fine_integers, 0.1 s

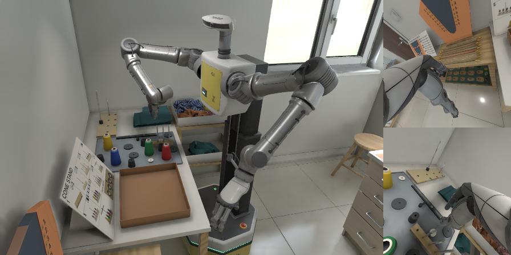R 372 -240 200, 3 -9 -100, 14 -99 9, 12, tips 15 31 134, 17 71 136, 7 47 80, -11 43 71. L 378 619 213, 0 0 -100, -92 -40 0, 104, tips 9 10 133, 25 -112 135, 6 -113 135, -11 -113 131. Base. Camera 784 1188 948, -37 -79 -49, -91 42 2
37248,-24036,20040,30415,2166,303,1156,1528,3084,13447,1652,7053,13555,672,4667,8039,-1059,4334,7139,37831,61858,21314,26252,-17223,-18,10370,876,996,13307,2488,-11244,13485,647,-11258,13531,-1136,-11316,13132,0,0,0

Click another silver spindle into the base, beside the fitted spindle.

35989,-21097,19213,30473,2069,87,1168,1592,3131,13445,1672,7066,13600,660,4679,8062,-1060,4310,7085,37789,61941,21280,26254,-17231,-8,10370,877,993,13308,2490,-11245,13485,647,-11257,13531,-1137,-11315,13132,0,-4,1
